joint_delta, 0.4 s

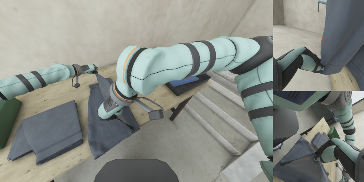R joints 107 39 -65 126 114 -72 17, 300 72 1036, 25 -2 -97, -37 92 -12, 0, tips 9 34 105, 16 43 105, 1 42 107. L joints 70 74 -70 88 114 -13 -53, 664 277 933, 62 -2 -79, -44 82 -36, 0, tips 13 -32 106, 19 -43 106, 3 -40 107. Torso joints 204. Base. Head 0 40. Camera 167 1 1323, 64 0 -77, 0 -100 0

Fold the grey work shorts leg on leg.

R509468480498464505537501t506525489i499485493m503489494 L439495573495551473432500t501483494i498509497m501507496
